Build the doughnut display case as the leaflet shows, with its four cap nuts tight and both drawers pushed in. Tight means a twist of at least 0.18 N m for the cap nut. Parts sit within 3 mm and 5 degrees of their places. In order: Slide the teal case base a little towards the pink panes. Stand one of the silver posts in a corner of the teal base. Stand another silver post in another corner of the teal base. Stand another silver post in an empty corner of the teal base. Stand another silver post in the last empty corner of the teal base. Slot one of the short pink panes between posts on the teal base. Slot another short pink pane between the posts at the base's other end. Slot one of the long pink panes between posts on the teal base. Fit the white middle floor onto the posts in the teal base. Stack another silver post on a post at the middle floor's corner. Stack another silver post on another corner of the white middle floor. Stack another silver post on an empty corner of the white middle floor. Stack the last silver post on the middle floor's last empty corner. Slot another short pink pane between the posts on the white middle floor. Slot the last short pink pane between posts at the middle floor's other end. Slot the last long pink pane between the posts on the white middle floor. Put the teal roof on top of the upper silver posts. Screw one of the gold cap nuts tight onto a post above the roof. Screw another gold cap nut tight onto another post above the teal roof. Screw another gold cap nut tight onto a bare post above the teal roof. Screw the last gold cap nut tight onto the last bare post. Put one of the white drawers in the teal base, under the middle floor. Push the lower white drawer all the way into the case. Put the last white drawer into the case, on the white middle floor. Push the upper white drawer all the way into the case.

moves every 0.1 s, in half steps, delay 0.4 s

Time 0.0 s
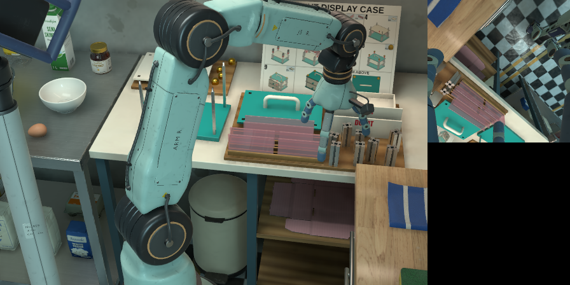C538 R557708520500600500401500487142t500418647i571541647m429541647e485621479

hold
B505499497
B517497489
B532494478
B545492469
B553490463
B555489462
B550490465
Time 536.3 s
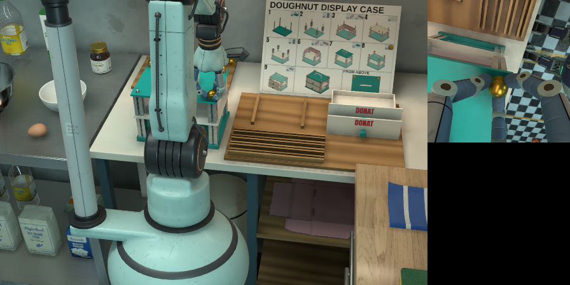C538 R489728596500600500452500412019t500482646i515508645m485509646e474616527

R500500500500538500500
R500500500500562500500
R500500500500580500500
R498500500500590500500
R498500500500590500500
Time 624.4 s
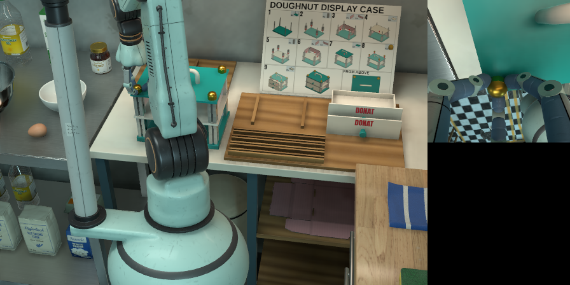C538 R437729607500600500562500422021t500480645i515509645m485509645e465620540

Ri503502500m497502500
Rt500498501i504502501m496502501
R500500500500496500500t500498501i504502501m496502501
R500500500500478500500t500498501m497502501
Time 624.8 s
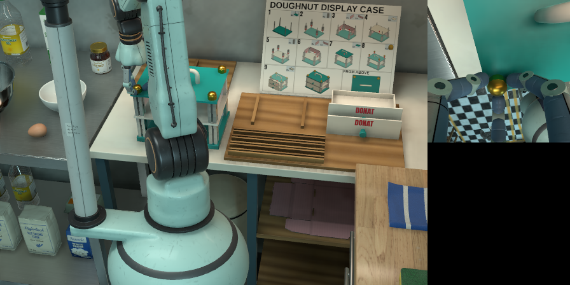C538 R437729607500600500562500422028t500476645i518511645m482510645e465620540

R500500500500456500500i502501501
R500502500500428500500
R498502500500408500500t500499500
R498500500500400500500
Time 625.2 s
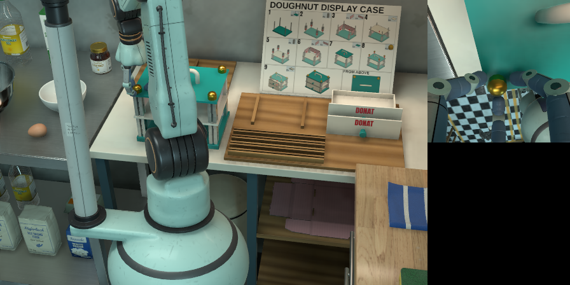C538 R437729607500600500567500426035t500474646i522513646m478513646e465620540

R500498500500400500500
R500500500500398500500
R500500500500398500500
R500500500500398500500
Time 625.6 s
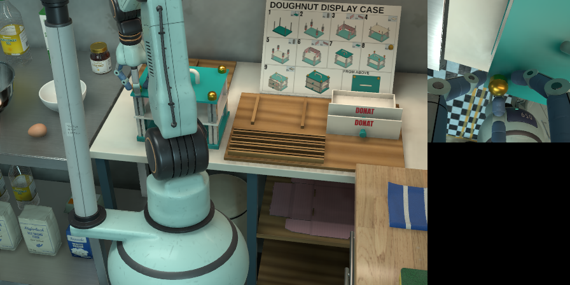C538 R436729607500600500598500480037t500473646i523513646m477513646e465620540

R502500500500396500500
R502500500500396500500
R500500502500398500500
R498500502500398500500
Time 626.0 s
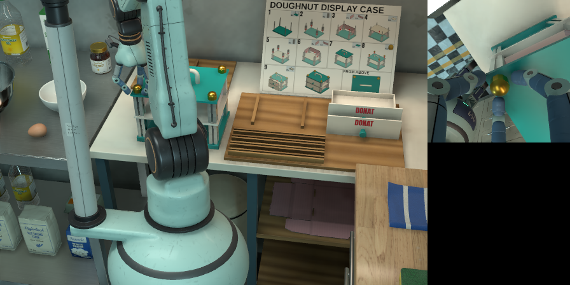C538 R436729607500600500585500553037t500473646i523513646m477513646e465620539

R500500500500396500500
R500500500500398500500
R500500500500398500500
R500500500500396498500
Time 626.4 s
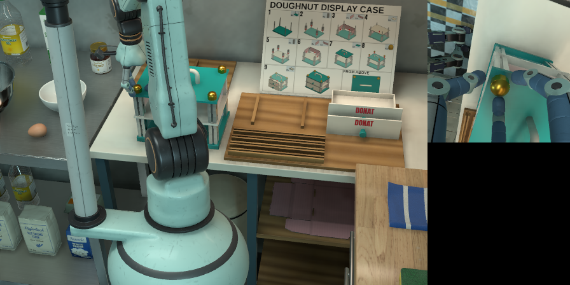C538 R436729607500600500523500597037t500473646i523513646m477513646e465620540

R500500500500396498500
R500500500500396500500
R500500500500398500500
R500500500500398500500
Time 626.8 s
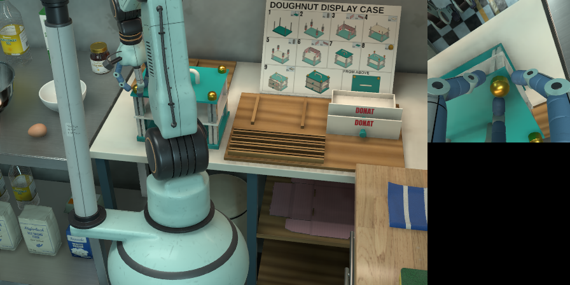C538 R437729607500600500449500586037t500473646i523513646m477513646e465620539

R500500500500398500500
R500500500500398500500
R500500500500398500500
R500500500500396500500
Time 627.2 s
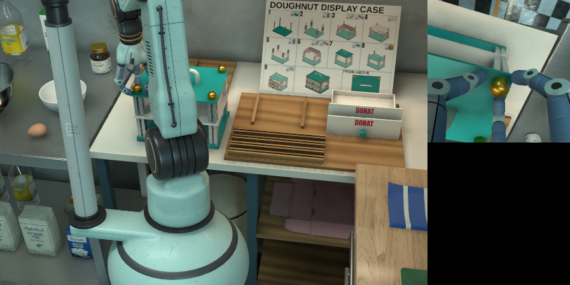C538 R436729607500600500404500526037t500473646i523513646m477513646e465620540

R500500500500398500500
R500500500500398500500
R500500500500396500500
R500500500500396500500
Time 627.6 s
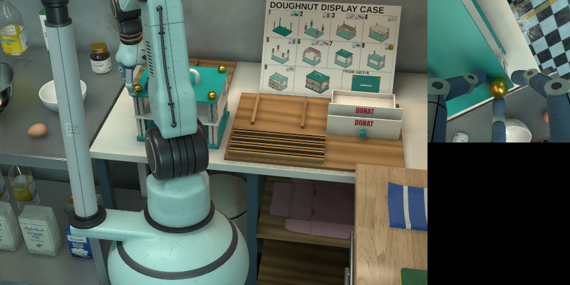C538 R436729607499600500413499451037t500473646i523513646m477513646e465620540

R500500500500400500500
R500500500500418500500
R500500500500442500500
R500500500502468500500
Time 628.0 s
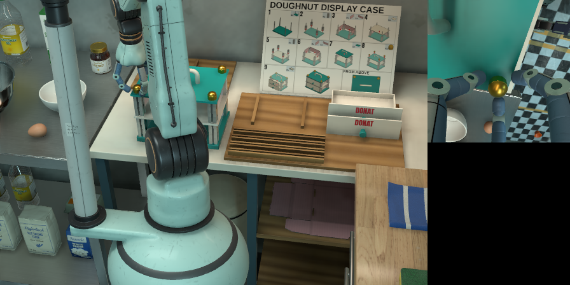C538 R436729607500600499471499404037t500473646i523513646m477513646e465620540

hold
hold
hold
hold
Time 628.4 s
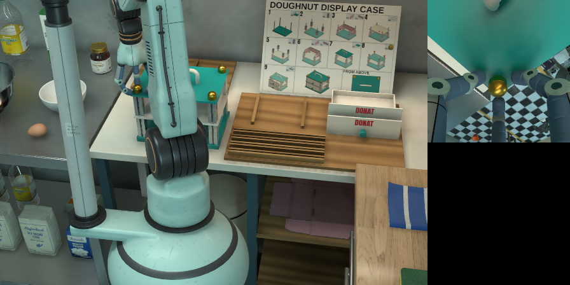C538 R436729607500600500516500401037t500473646i523513646m477513646e465620540

hold
R500502500
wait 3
Rt500501500i498499500m502499500
Rt500506498i492496497m507496497
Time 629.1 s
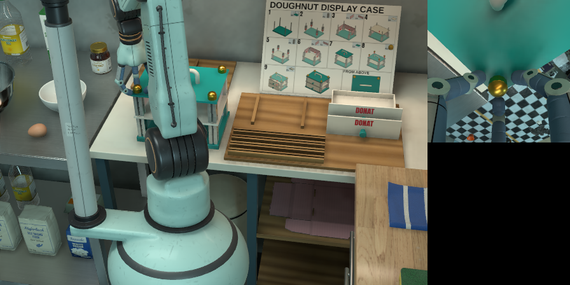C538 R436729607500600500516500401037t500473646i523513646m477513646e465620540

Rt500502499i497498499m502499499
Rt500506498i493496497m507496497
Rt500507502i495497502m505497502
Rt500508502i494497502m506496502
Rt500497501i502501501m498501501
Rt500501497i496498496m504498496
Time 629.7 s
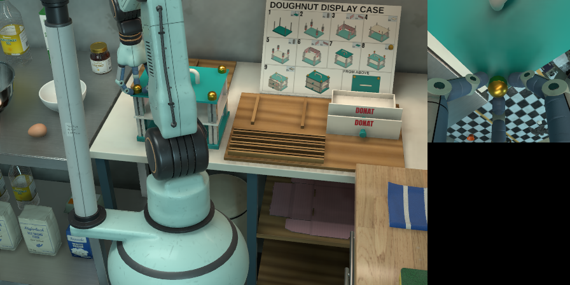C538 R436729607500600500516500401028t500476645i518511645m481511645e465620540

Rt500506494i490494492m510494492
Rt500509495i488493493m512493493
Rt500506497i492495496m509495496
Rt500503499i495497498m506497498
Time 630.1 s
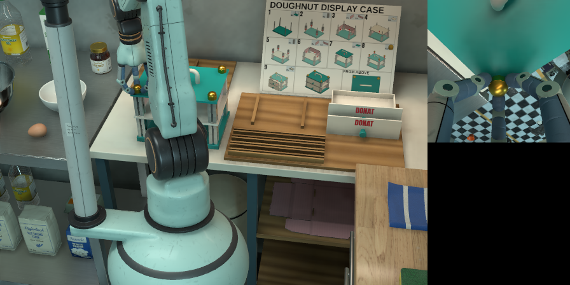C538 R436729607500600500516500401023t500479647i516509646m483510646e465620540

hold
Ri494497497
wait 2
R500500500500518500500
R500500500500540500500
R500500500500564500500m506497497
R500500500500582500500
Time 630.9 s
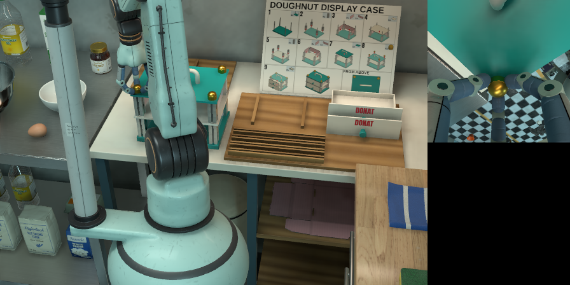C538 R436729607500600500516500401021t500480645i515509645m484509645e465620540

R500498500500588500500t500505498m507496496
R500498500500592500500t500506498i491496496m508495496
R500500500500590500500t500507497i490495495m510494495
R502500500498590500500t500507497i489495494m511493494
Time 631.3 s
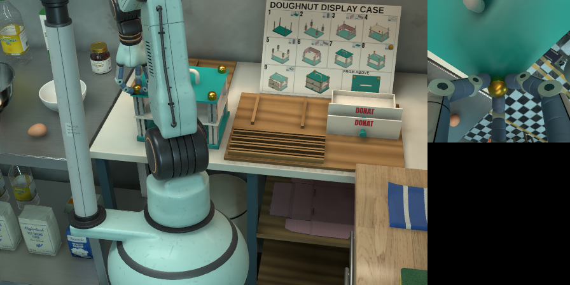C538 R436729607500600500481500402021t500480645i515508645m484509645e465620540

R502498502498590500500
R502498502500592500500
R502498500500590500500
R502498500500590500500m510493494
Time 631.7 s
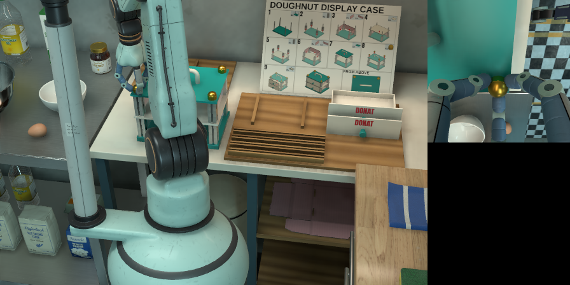C538 R436729607500600500423500436020t500480645i515508644m484509645e465620540

R502498500500590500500
R502498500500590500500
R502500500500592500500
R502500500500590500500
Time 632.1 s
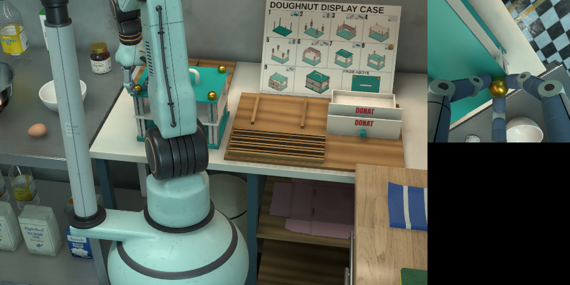C538 R436729607500600500400500498020t500481645i515509644m485509645e465620540

R502498500500590500500i488494494
R502498500500590500500
R504498500500590500500i488495494
R504498500500592500500
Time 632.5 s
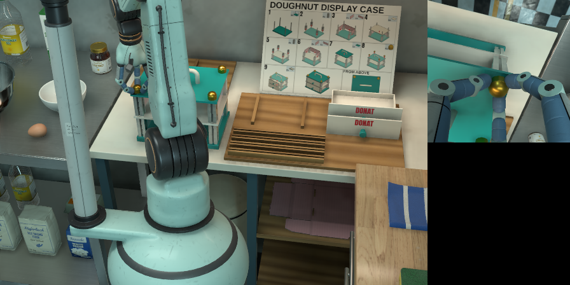C538 R436729608500600500421500561020t500481645i515509644m485509644e465620540

R504498500500592500500
R502498498500590500500
R502498498500592500500
R502498500500590500500
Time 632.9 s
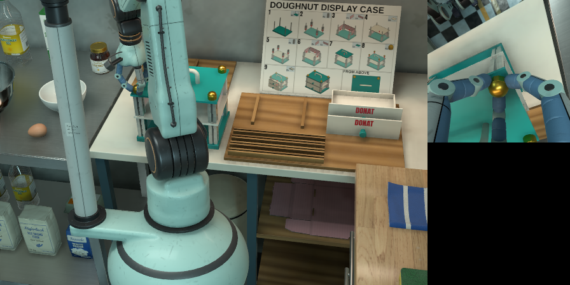C538 R436729608500600500477500597020t500481645i515508645m485509644e465620540

R502498500500590500500
R502498498500590500500m509494495
R502498498500592500500
R502498498500590500500
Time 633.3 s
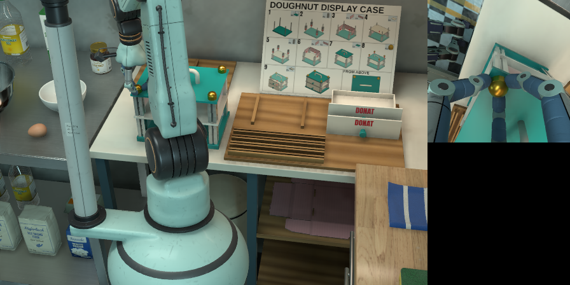C538 R436729608500600500544500590020t500481645i515508645m485509644e465620540

R502498498500590500500
R502498498500590500500
R500498498500590500500
R500498498500590500500
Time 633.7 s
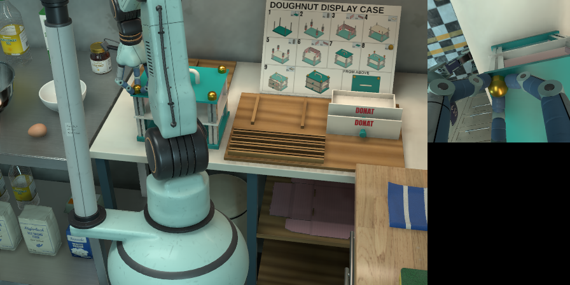C538 R437729608500600500590500543020t500480645i515508645m485508644e465620540

R500498498500590500500
R500498498500588500500
R500498498500572500500
R500498498500552500500
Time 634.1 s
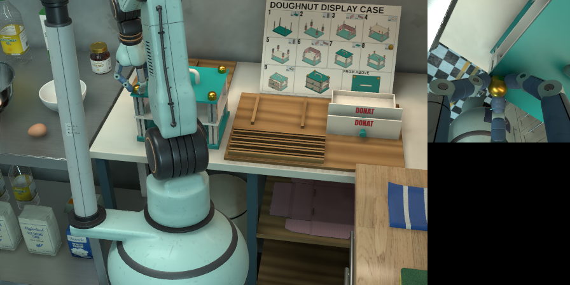C538 R437730607500600500597500477020t500480645i515508644m485508644e465620540

R500498500500528498500t500505498i490497495m507496497
Rt500503499i493498497m505498498
hold
hold
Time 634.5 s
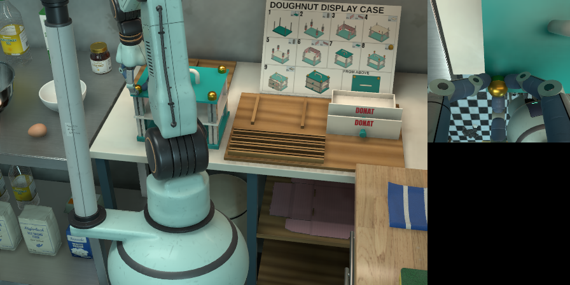C538 R436730607500600500569500427020t500480645i515508644m485508644e465620540

hold
R500496498t500503499i495498498m504498498
R502496498500496500500t500501499i498499499m502499499
R502496500500480500500t500499500i501501500m499501500
R500496500500456500500t500497500i503502500m497502500
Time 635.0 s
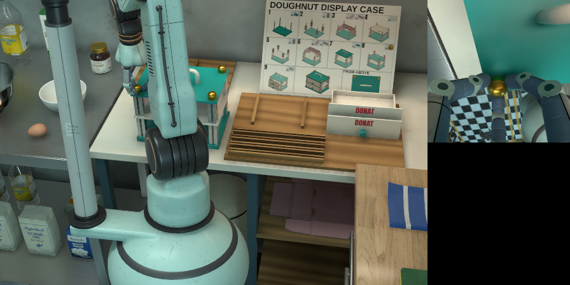C538 R436729607501600500563500422021t500480645i515508645m484509645e465620540

R500498500500428500500t500497500i503502500m497502500
R500500500500408500500
R500500500498400500500t500498501i504502501m497502501
R500500500498398500500t500498501i505503501m497503501
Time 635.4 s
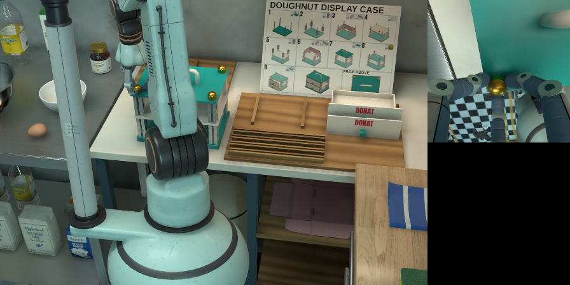C538 R437729607501600500574500433025t500478645i516509645m482509645e465620540

R500500500500398500500t500498501m497503501
R500500500500398500500t500498500i503502501
R500500500500398500500m498501501
R500500500500398500500t500499500
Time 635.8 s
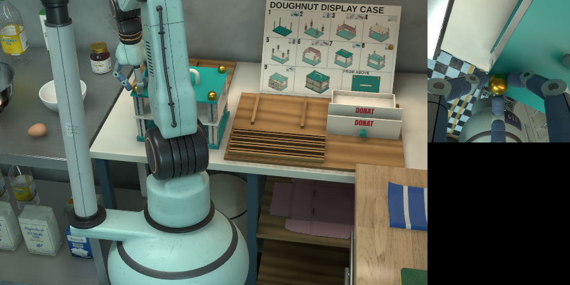C538 R437729607501600500600499499033t500474646i520512646m479512645e465620540

R500500500500398500500
R500500500500396500500
R500500500500398500500
R500500500498398500500
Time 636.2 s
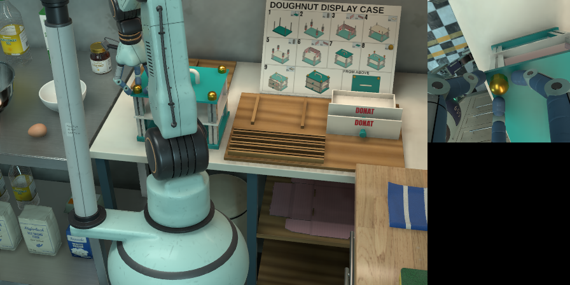C538 R437729607501600500573499569038t500473646i523514646m477514646e465620539

R500500500498398500500
R500500500500398500500
R500500500500396500500
R500500500500398500500
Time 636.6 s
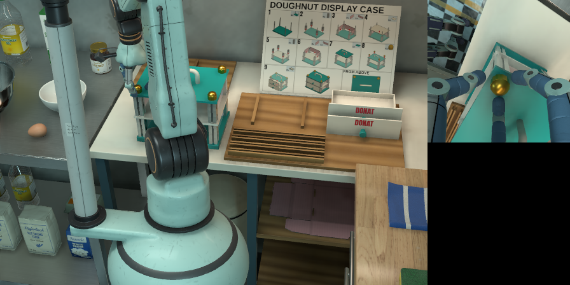C538 R437729607500600500504500600038t500472646i523514646m476514647e465619539

R500500500500396500500
R500500500500396500500
R500500500500396500500
R500500500500398500500
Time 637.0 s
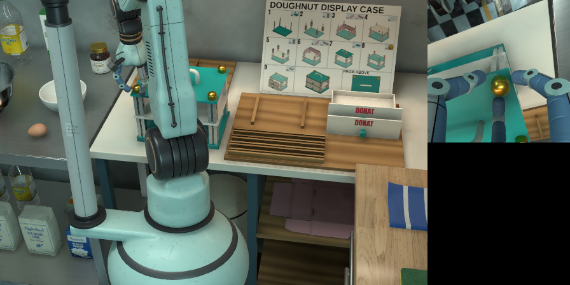C538 R437729607500600500434500575038t500472646i523514646m476514647e466619539

R500500500500398500500
R500500500500396500500
R500500500500398500500
R500500500500398500500
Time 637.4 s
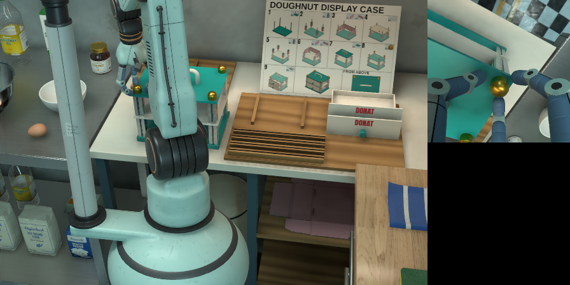C538 R437729607500600500400500508038t500472646i523514646m476514647e466619539

R500500500500398500500
R500500500500398500500
R500500500500396500500
R500500500500400500500
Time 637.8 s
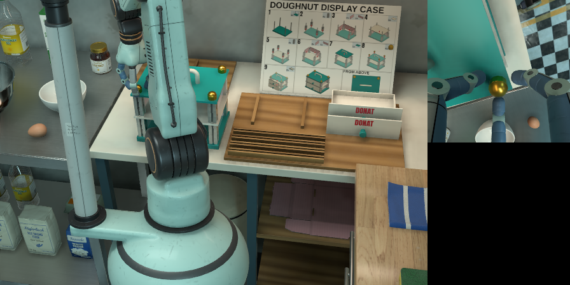C538 R437729607499600500423499436038t500472646i523514646m476514647e466620540

R500500500502420500500
R500500500502442500500
R500500500500468500500
R500500500
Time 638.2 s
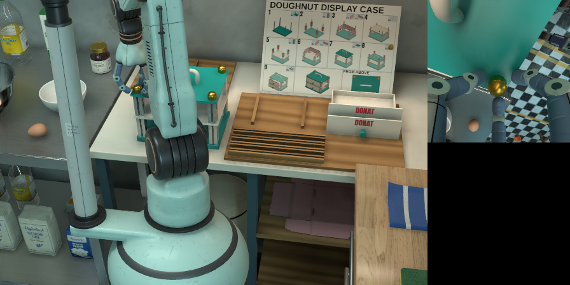C538 R437729607500600499489499401038t500472646i523514646m476514647e465620540

hold
hold
Rt500502499i498498499m503499499
Rt500506498i492495497m508496497
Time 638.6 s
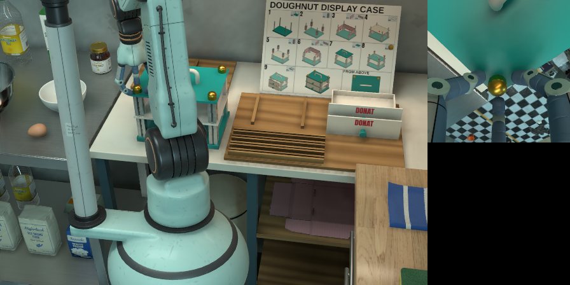C538 R437729607500600500517500401038t500472646i523514646m476514647e465620540

Rt500502500i497498499m503498499
Rt500505499i493496498m507496498
Rt500499501i500500501m500500501
Ri504502502m497502502
Rt500508501i500500502m496502502
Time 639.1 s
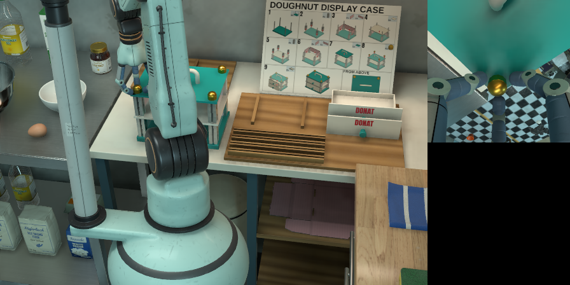C538 R437729607500600500516500401028t500476645i518510645m481511645e465620540

Rt500510501i498499501
Rt500504500i496498500
Rt500498499i496498500
Ri496498500
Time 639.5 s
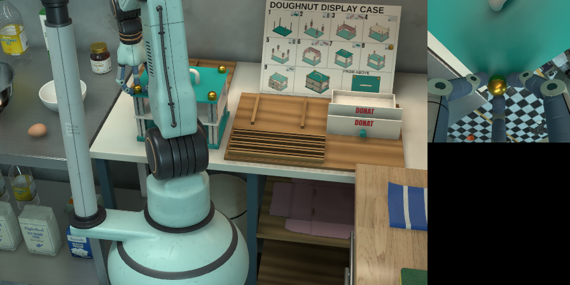C538 R437729607500600500516500401029t500478646i519511646m480512646e465620540

Rt500502500i499500500m501500500
Rt500507498i496498497m506497498
Rt500509497i494496496m508495497
hold
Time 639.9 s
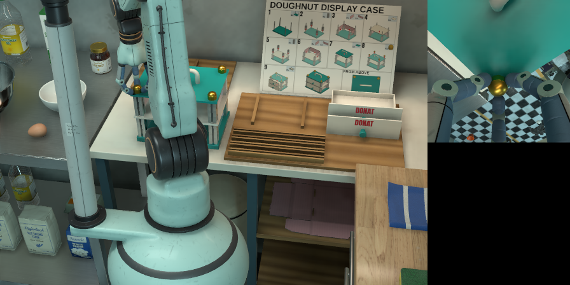C538 R437729607500600500516500401026t500479647i515509647m479512647e465620540

Rt500508496i493495496m505497497
Rt500509496i491494495m507496496
Rt500511496i490493495m508495496
Rt500512495i488492493m509494495
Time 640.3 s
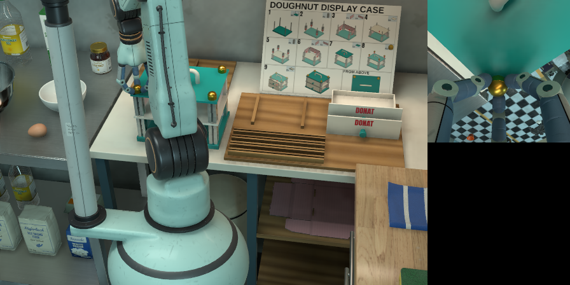C538 R437729607500600500516500401019t500482647i514508646m484510645e465620540

Rt500510496i490493495m508495497
Rt500512495i489492494m509494496
R500498498500510500500t500514494i487491492m511493494
R500500498500528500500
R500500500500552500500
R500498500500574500500
R500498500500586500500t500511495i489492494m508493496
R500500500500590500500t500510495i491492495m507494496
R500498500500590500500t500511495i489491494m509493495
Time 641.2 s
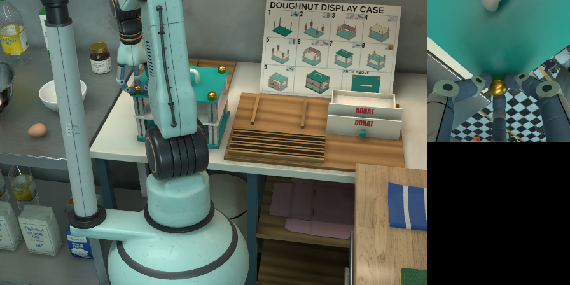C538 R437729607500600500502500400019t500482647i514508646m484510645e465620540

R500498500500592500500t500512494i487490492m510492494
R500500502500592500500t500513494m511491494
R500500502500590500500
R500498502500590500500
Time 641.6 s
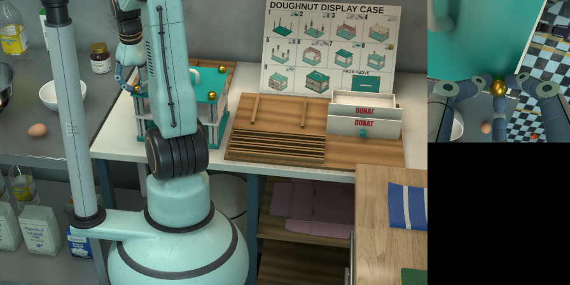C538 R437729607500600500442500418019t500482646i514509646m484510645e465620540

R502498502500590500500
R502498502500590502500
R502498502500592502500
R502498502500592500500
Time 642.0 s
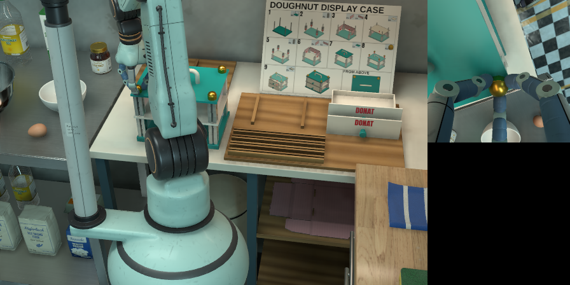C538 R436729607500600500404500473019t500483646i514509646m485511645e465620540

R502498504500590500500
R502498502500592500500
R502498502500592500500
R504498502500592500500
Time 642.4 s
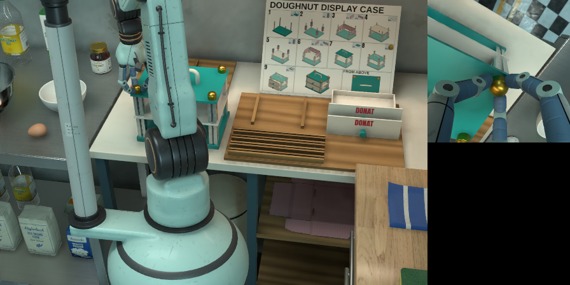C538 R436729607499600500408499540019t500483646i515509646m485511645e465620540

R504498502500590500500i485490491m509490494
R504498502500592500500
R504498502500590500500
R504498500500590500500
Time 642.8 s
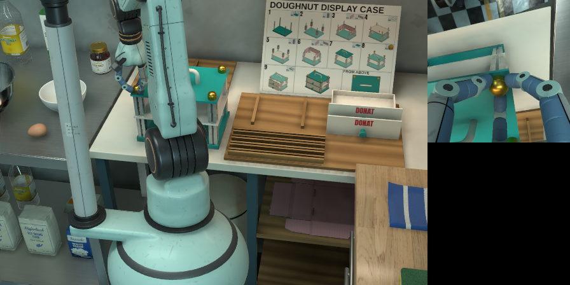C538 R436729607500600500453500588019t500483646i515508646m486511645e465620540

R504498500500590498500
R504498500500592498500i484492491m508490494
R504498500500590500500
R504498500502590500500
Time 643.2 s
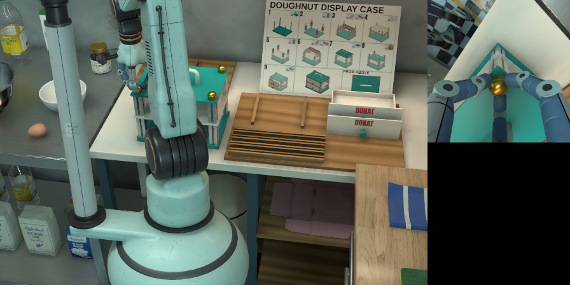C538 R436729608500600500519500598019t500482647i516508646m486510645e465620540

R504498500500590500500
R502498498500592500500
R502498498500592500500t501514493i486492492
R502498498500590498500
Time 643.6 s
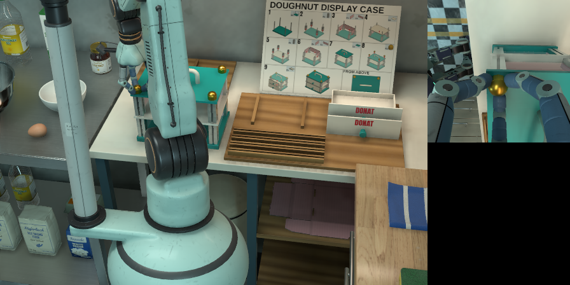C538 R436729608500600500576500564019t500482647i515508646m485509645e465620540

R502498498500590498500
R502498498500590500500
R502498498500592500500
R502498498500582500500
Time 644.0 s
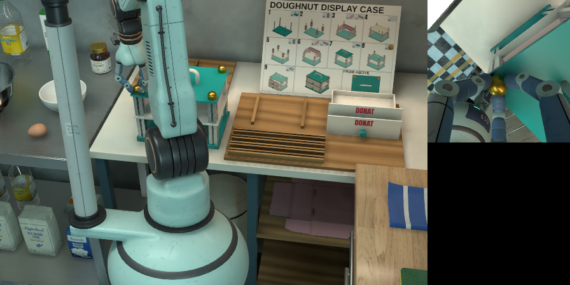C538 R437729608500600500600500502019t500482647i514508646m485509645e465620540

R500498498500564500500
R500498498500540500500t501514493i487491492
R500498498500516500500
Rt501512494i490492494m507493496
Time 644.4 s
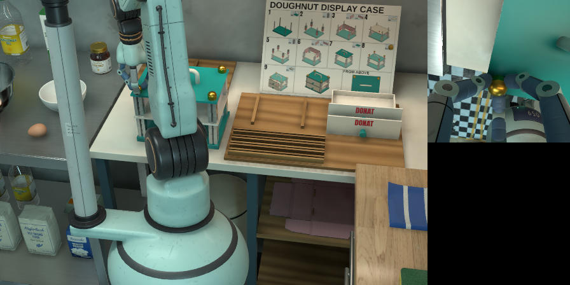C538 R437729608500600500580500440019t500482646i514508646m484509645e465620540

Rt501514494i488491493m508492495
Rt501514493m509492494
Rt500507497i493495497m505496498
Rt500500499i499500500m500500501
